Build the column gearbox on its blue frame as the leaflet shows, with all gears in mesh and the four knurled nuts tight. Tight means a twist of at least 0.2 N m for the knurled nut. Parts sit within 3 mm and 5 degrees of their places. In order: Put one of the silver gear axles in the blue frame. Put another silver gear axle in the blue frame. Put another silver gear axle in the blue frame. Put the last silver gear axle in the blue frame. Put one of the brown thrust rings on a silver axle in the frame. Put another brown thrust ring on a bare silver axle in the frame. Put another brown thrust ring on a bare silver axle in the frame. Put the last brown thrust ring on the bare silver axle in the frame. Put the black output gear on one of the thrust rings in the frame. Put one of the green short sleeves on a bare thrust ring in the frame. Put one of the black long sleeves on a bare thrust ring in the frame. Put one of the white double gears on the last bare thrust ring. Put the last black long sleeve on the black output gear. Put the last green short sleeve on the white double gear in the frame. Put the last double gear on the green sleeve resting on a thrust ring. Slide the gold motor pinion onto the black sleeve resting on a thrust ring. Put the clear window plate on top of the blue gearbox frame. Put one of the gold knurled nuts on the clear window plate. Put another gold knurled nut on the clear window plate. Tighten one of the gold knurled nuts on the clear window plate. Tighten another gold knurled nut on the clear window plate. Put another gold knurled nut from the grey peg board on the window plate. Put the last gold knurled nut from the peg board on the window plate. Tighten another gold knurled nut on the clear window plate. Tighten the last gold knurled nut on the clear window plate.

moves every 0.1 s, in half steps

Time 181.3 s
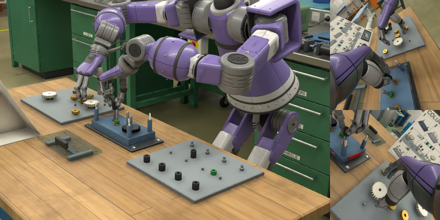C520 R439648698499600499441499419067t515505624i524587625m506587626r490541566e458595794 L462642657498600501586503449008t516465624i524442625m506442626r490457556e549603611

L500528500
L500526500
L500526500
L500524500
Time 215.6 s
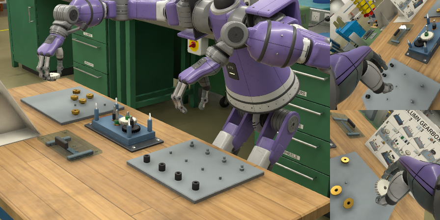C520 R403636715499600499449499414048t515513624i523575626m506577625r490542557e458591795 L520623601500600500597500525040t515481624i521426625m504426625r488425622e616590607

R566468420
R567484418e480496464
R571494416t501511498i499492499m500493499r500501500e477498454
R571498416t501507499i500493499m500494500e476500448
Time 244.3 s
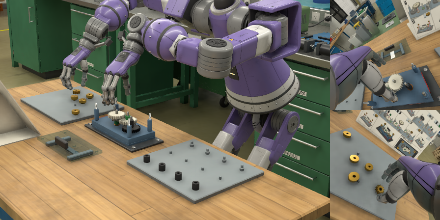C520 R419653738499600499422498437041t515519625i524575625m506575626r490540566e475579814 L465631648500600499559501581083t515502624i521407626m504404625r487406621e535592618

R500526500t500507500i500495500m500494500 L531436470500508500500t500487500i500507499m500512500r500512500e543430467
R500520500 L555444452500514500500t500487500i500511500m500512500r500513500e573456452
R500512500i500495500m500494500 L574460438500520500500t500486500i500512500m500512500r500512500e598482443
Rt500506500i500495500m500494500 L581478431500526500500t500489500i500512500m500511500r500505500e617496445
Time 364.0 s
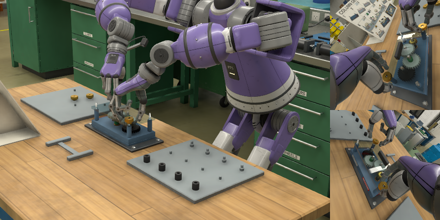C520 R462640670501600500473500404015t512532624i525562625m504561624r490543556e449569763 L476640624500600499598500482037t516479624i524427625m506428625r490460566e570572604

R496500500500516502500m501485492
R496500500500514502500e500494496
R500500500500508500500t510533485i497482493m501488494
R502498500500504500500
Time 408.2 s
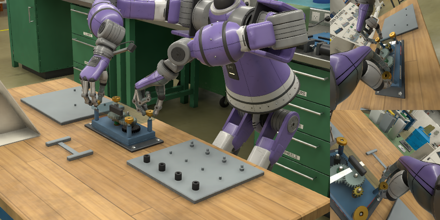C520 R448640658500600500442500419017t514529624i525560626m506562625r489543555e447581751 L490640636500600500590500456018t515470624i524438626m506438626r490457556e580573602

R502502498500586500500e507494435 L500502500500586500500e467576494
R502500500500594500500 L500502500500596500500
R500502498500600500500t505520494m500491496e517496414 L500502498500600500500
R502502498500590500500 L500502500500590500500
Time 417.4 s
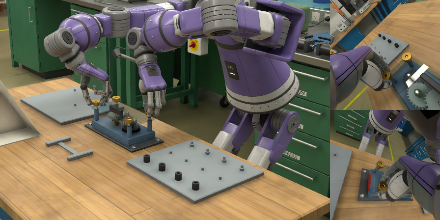C520 R448640658500600500597500525022t515526624i523565626m506561626r490540566e460588710 L490640636500600500459500591019t515471624i524437626m506437625r490460565e537566621

Rt501512497i499492498m500495497r500500498 Lt501482495i498511497m499509497r500500497
R498502500500518500500t501519495i499489497m500492496r500500497 L500498500500518500500r500500497
R498502500500542500500t501515496m500493497 L500498500500542500500e517486492
R498502502500572502500i499491497r500500497 L500500500500572500500r500500497
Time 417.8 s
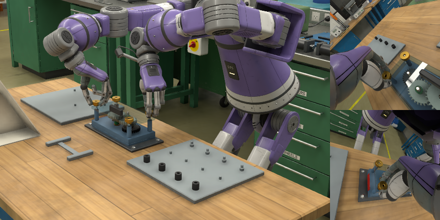C520 R448640658500600500599500511017t514530624i524563626m506561625r490540563e457588714 L490640636500600500472500596018t515470624i524438626m506438625r490460561e539565620

R498502502500600500500t503515496i498490497m500493497r500500497e446498617 L500500500502600500500e559478467
R498502502500614500500t504517495i498489497m500492497 L500500500500612500500r500499497
R498502502498618500500t505517495r500500497 L502500500500614500500e590494456
R500500502498614498500 L502500500500612500500
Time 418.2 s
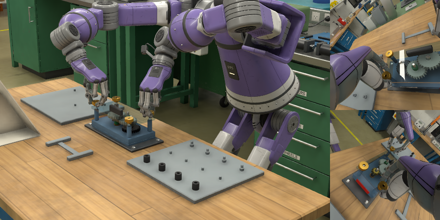C520 R447640658498600501584502446017t513530624i524563626m506560625r490540560e448587739 L490640636500600500540500592018t515470624i524438626m505438625r490459558e554562612

R502502504498606498500t505517495r500501497e490466590 L502500500500606500500t502482494r500499498e599508463
R502502502498598498500e499444564 L502500500500596500500
R504502502498584498500 L502500500502582500500
R504502502498572498500t506518495r500501499 L500500500502570500500
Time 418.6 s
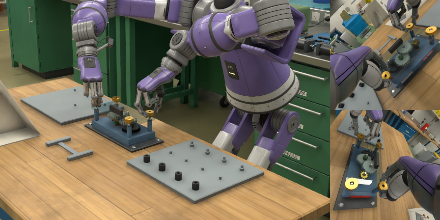C520 R447640658499600501517501401017t513529624i525562626m507560625r490541557e447577753 L490640636500600499594500533017t515470624i524437626m505438626r490458556e572563606

R504502502498568500500 L502500500502568500500e534486500
R506502501500566500500e504478500 L502500500502566500500
R506502501500562500500t506518494m499493497r500501499e499510494 L502500500502560500500
R506502499500560500500 L500500500500558500500e507518493
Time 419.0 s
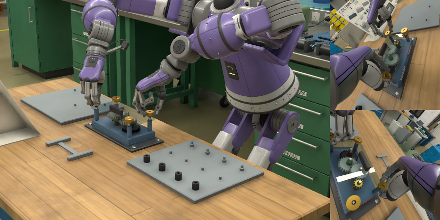C520 R447640658500600501469500405017t514529624i525562626m506560625r490542556e448573754 L490640636500600500599500486017t515470624i524437626m505438626r490458556e577560606

R506502499500560500500 L500500500500558500500e510558481
R506502497500564500500 L500500500500564500500e508582477
R506502497500568500500 L500500500500570500500e496590480
R506500497500570500500 L500500500500572500500e483584490
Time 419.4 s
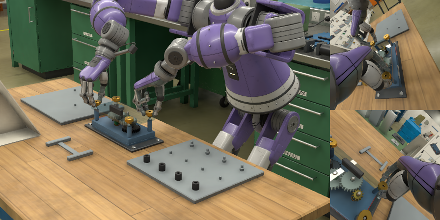C520 R447640658500600500430500429017t514529624i524562626m506560625r490543556e448573748 L490640636501600499582499443018t515470624i524438626m505438625r490458556e578575602

R506502495500586500500t507518495i497489496m500494497 L500500498500586500500
R504502496500604500500 L500500498500604500500
R504500496500600502500 L500500500502600500500
R506500495500580502500t507517495i499490497m500495498 L500500500502580500500t501484495m500507497r500499500
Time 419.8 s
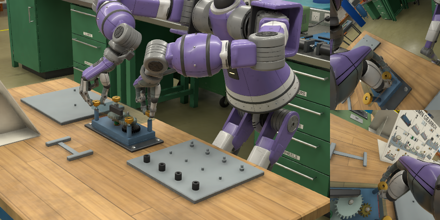C520 R447640658500600500401500489017t514529624i523562625m506559624r490543556e451574731 L490640636500600500528500404018t516470624i524438626m505438625r490458556e566586603

R506500495500554500500t503508498i500496499m500498499 L500500500498554500500t500493498i499504499m500503499
R503500494500532500500t499500500i500501500m500501500 L500500500498532500500t500501500i500499500m500499500r500501500
R503500494500500500500t500499500 L500500500498500500500r500501500e500492500
R502500496500466500500t501498500i499501500m500501500e492490519 L500500498498466500500t500501500i500498500m500498500e531488491
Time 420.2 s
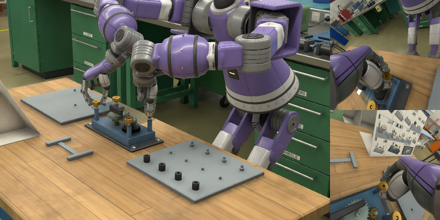C520 R448640658500600500401501513020t513528624i524564626m505562625r490543556e453575726 L490640636500600501504501400021t516473624i524437626m505437625r490458556e560587605

R502500498500428500500t501498500i500502500m500501500 L502500498498428500500t500501500i500497500m500497500
R502502498500400500500t501496500i500504500m500503500e477492583 L502500498500400500500t500503500i500496500m500496500e582480481
R502502500500394500500t501495500i500507500m501508500r500498504 L502500500500394500500t500506500i500492500m500493500r500501504
R502498500500406500500t501497500i500505499m501509499r500499505 L500498502500406502500t500504500i499494500m501494500r500501506e564462493
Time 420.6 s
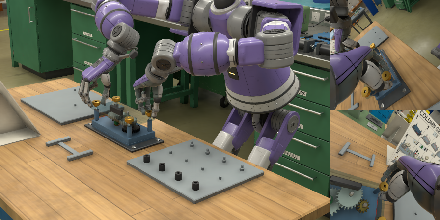C520 R448640658500600501412500452028t514524624i523568626m505566625r490543556e449574740 L491640635501600499563499422028t515475624i524432626m505433626r490458556e574583602

R500500502500414500500i500503500m501507500r500499506e489506568 L500500500500414502500t500502500i499497500m501497500r500500507
R498500502500422500500m500501500r500499506e496498555 L500500500500422502500r500501506e522472502
R498500500498422498500r500499505e499490542 L500498502500424502500e515472504
R500504502500426498500 L502502502502428500500r500501503e502492502
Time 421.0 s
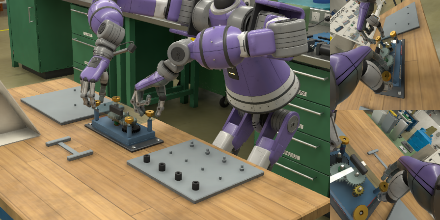C520 R448641658500600501456501410034t515523624i523571626m506571625r490541564e448573752 L491641636501600499596499471033t515477624i523429626m506429626r490460565e581575602

R498498500500428498500 L500498502502426500500
R498500500500428498500 L500500500500424500500
R498498498498426500500e496528500 L498498498498426502500
R498502500500424500500 L498500500500424500500
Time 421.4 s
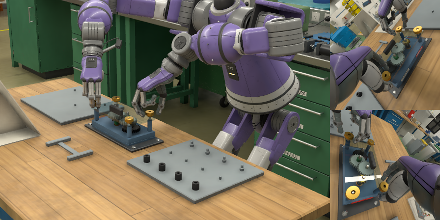C520 R448640658499600500507500400033t515523624i523571626m506571625r490541565e447577754 L491640636500600500597500525033t515477624i523429626m506430626r490460566e577576602

R500500500500418500500e497540468 L498500500500418500500
R500500500500412498500 L498502500500412500500
R498500498500402500500 L498502500500402500500
R500504498500388500500e515528400 L500504500500390498500e393504536
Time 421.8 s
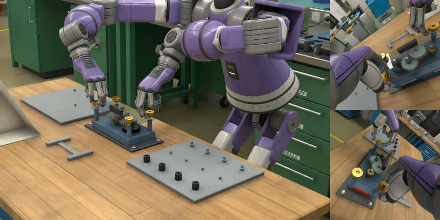C520 R447640658500600500558500419033t515523624i523571626m506571625r490541565e447586744 L490640636499600501570500572033t515477624i523429626m506430626r490460566e561576605

R502500498500382500500 L500500500500382498500e393492548
R500500498500384500500 L500500502500384496500e400460561
R502500500502400502500 L500500502500400496500e420440563
R502498500502422502500t500501500i500497499m500499500 L500498500498420498500t500499500i500504500m500502500e449452548
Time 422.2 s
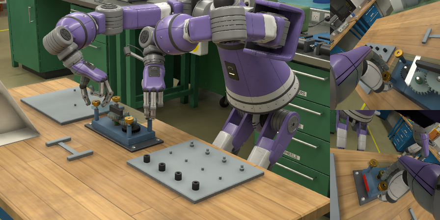C520 R447640658501600498599499490033t515523624i523571626m506571625r490541565e454588719 L490641636500600501493499600033t515477624i523429626m506430626r490460566e541569616

R500498500502448504500t500504500i500494499m500495500 L502498500500448498500t500495500i500507500m500506500e469474532
R500500500502468504500i500494500 L502500502500470498500i500507500e482484520
R498498500502484504500t500504500m500495500 L500498502500486500500t500496500i500507499m500506500
Rt500504500i500496500m500495500 Lt499496500i500507499m500506500
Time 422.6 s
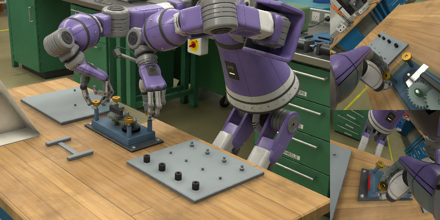C520 R448640658501600499597499525024t515526624i523565626m506566625r490541565e460588710 L490640636500600500459500591023t516473624i523435626m506435626r490460566e537565621

Ri500495500m500495500 Lt499496500i500502499m500503500
Rt500499500i500499500m500495500 Lt500499500i500503499m500502499
Rm500495500 Lt501492497i499506498m500504497r500499499
Rt501504499i500497499m500499499 Lt502485495i499510497m500508496r500500497
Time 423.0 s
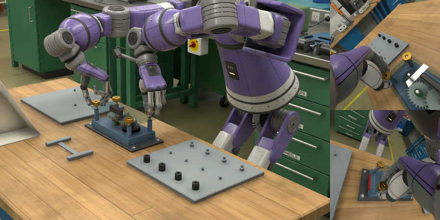C520 R448640658500600500597500525022t515526624i524564626m506561626r490541565e460588710 L490640636500600500459500591020t515471624i524436626m506437625r490460565e537565621

R498502500500510500500t501512498i499493498m500496498r500500499 L498500500500508500500t501486496
R498502500500532500500t502518495i499490497m500493496r500500497 L498500500500530500500r500500497
R498502500500558500500t501514496m500493497 L498500500500558500500t501489497i498508498m499506498r500500497e527486485
R498502502498590500500t502514496r500500497 L500500500500590500500t502487497i498509498m499507498
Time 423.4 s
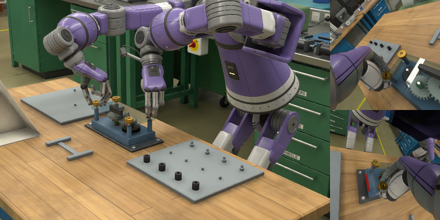C520 R448640658500600500600500502018t514529624i524563625m506561625r490541563e456588717 L490640636500600500481500598019t515471624i524437626m506437625r490460562e540564619

R498502502498608500500t502515496i498490497m500492497r500500497e448494628 L500500500500608500500t502485496i498510497m499508497r500500497e568480462
R498500502498620500500t503517495i498490497 L500500500500618500500t502483495i498511497m500508497r500499497
R500502502500616498500r500500497 L500500500500614500500e596498455
R500502502498612498500r500501497 L500500502500610500500r500499497
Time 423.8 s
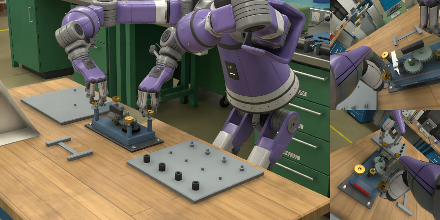C520 R447640658499600501561502421018t514529624i524562625m507561625r490541559e447586742 L490640636500600499567500574018t515471624i524437626m506438625r490459558e557561611

R500502502498604500500e496448575 L500500502502604500500i498511496r500499498e595508467
R502502502498588498500 L500500502502588500500
R502502502498574498500r500501498 L502500500502574502500
R502502502498568500500e511440505 L502500502502568500500r500499499e540496496
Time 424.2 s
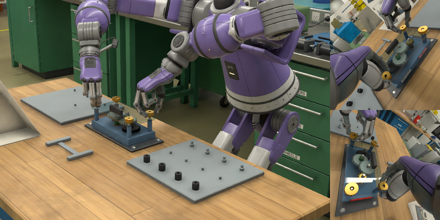C520 R447640658500600500504500400018t514529624i524562625m507561625r490542557e447575753 L490640636500600500598500520018t515471624i524437626m506438625r490458557e574563605

R502502502500566500500t505518494e510452495 L502502502500564500500
R504502502500562500500e502494496 L502500502500560500500
R504502500500560500500e495518494 L502500500502558498500e510506497
R502502500500560500500 L500500500502558498500e509538487
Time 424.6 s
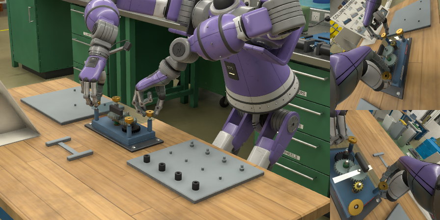C520 R447640658501600500459500409018t514529624i524562625m507561625r490543556e448572753 L490640636500600499597499475018t515470624i523437625m506438625r490457556e577562605

R504502500500562502500 L500500500502560500500e512570479
R504500500500566502500 L500500500500566500500e502584480
R504500498500570500500 L500500500500570500500
R504502498500576500500 L500500500500576500500e469580495
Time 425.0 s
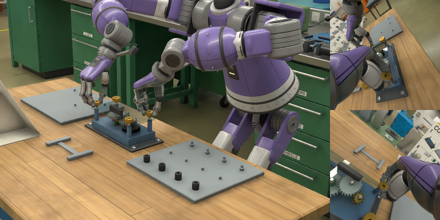C520 R447640658500600500425500434018t514529624i524562625m507561625r490543556e448571746 L490640636500600499578499438018t515471624i523437625m506438625r490457556e577576602

R504502498502594500500 L500500500500594500500
R504502496502602502500 L502502498502604500500
R504500496500590502500 L500500500500590500500
R504500496500570502500t503512497i499494498m499494498e519506438 L500500500500568500500t502489497i499507498m500505498
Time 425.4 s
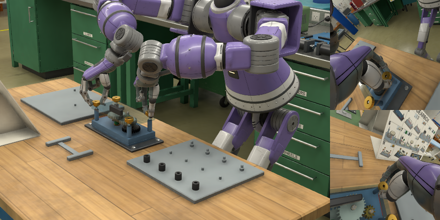C520 R447640658500600500400500502018t514529624i524562625m507562625r490543556e452572729 L490640636500600500515500401018t515471624i523438625m506438625r490457556e564587604

R504500496502544500500t501503500i500499500m500499500 L500500500500544500500t500497500i500502500m500501500
Rt500499500i500501500m500501500 L500500500500518500500t500501500i500499500m500499500
R502500496500482500500t501498500i500502500m501501500 L502500500498482500500t499501500i500498500m500498500e517492492
R502502498500446500500t501498500i500502500m500501500e486490542 L502502498498446500500t500501500i500498500m500498500
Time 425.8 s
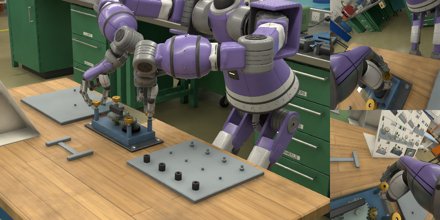C520 R448641658501600500400501504022t514527624i524564625m507564626r490543556e453572726 L490641636500600500513500401022t515473624i524436626m506436625r490457556e561588605

R502500500500412500500t501498500i500503500m500501499 L502500500498414500500t500502500i500497500m500497500
R500496500500396500500t500495500i500506500m500507499r500499502e478492589 L500496500500396500500t500505500i500494500m500493500r500501502
R500504502500402500500t501496500m500507499r500499505 L500500500502400500500t500503500m500493500r500501505e569468490
R500502502500412500500t501498500r500498507 L500500500502410502500t500502500m500495500r500501505
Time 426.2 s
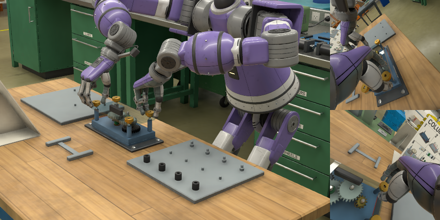C520 R448640658500600501417500445031t514524624i524569625m507570625r490542558e449571742 L491640636501600499568499427031t515476624i524431626m506430625r490458558e576583601

R500500502500416500500i499501500m500501500r500498506 L500500500500416502500m500499500r500501505
R498502502500422498500r500499505e497498549 L500500502500422502500r500501505
R498500500500422498500 L500498502500422502500r500501505
R498500500500424498500 L502500502500424500500e500500498
